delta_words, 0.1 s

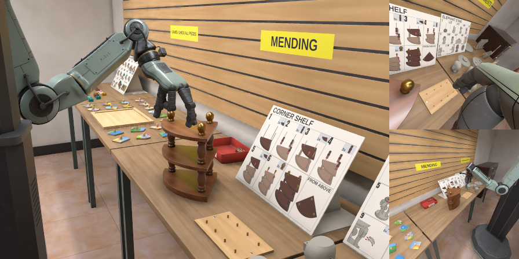R -62 280 1065, 1 100 0, 77 0 -64, 115, tips 20 -11 148, 31 123 150, 9 124 150, -13 48 80. Base. Camera 576, 0 29 96, 100 0 0

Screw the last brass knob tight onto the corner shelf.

R left 20 up 1 near 18 tipaway 0t500498499i500502499m500502500r500500500
